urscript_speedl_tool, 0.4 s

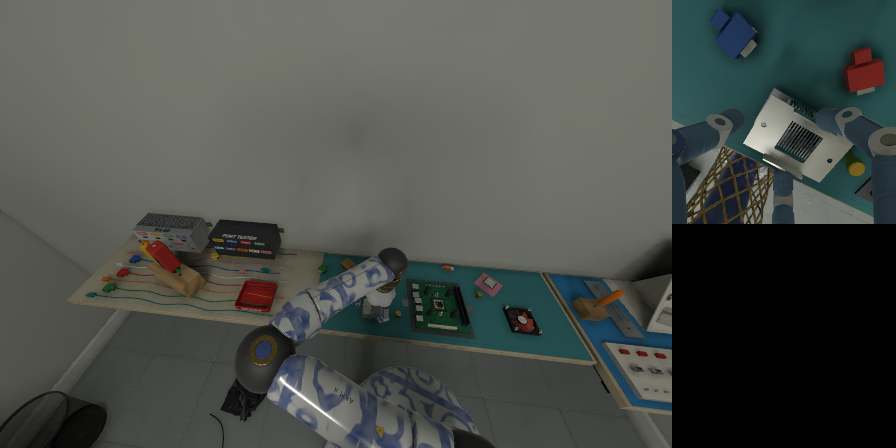R 119 697 322, -6 100 3, 99 6 -12, 61, tips 0 -44 147, 35 17 148, -29 16 147. Base. Head 25 45. Camera 753, 0 71 71, 100 0 0

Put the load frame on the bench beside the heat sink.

speedl(in_tool([0.000, 0.004, 0.042, 0.00, 0.00, -0.02]), a=5)
rq_move(172)
set_thumb([0.000, 0.000, 0.000])
set_index([0.000, 0.000, 0.000])
set_middle([0.000, 0.000, 0.000])
set_base([0.000, 0.000, 0.000])
set_head([0.00, 0.00])
